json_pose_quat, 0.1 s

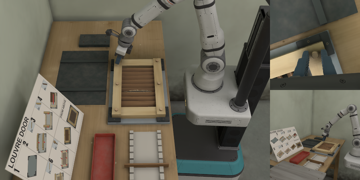R 520 -45 47, 27 -5 -96, -20 -98 0, 24. Base. Camera 374 1135 1175, 3 -66 -75, -100 -5 0
{"arm": {"position": [0.520, -0.045, 0.047], "rotation": [0.013, 0.986, -0.098, 0.137], "gripper": 0.024}, "base": [0.000, 0.000, 0.000]}

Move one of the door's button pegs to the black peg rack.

{"arm": {"position": [0.521, -0.045, 0.047], "rotation": [0.010, 0.990, -0.081, 0.118]}, "base": [0.000, 0.000, 0.001]}
